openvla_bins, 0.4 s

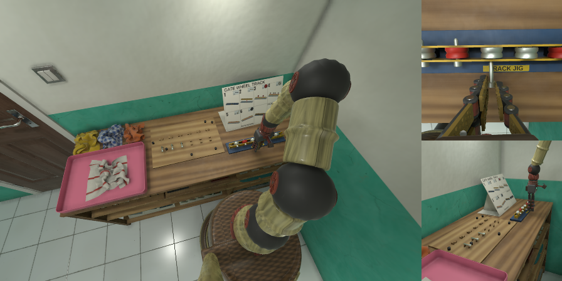R 289 44 1002, 0 52 86, 96 -23 14, 13. Base. Camera 932, 0 -52 -85

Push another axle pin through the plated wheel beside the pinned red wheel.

127 123 130 128 128 128 14 128 128 128
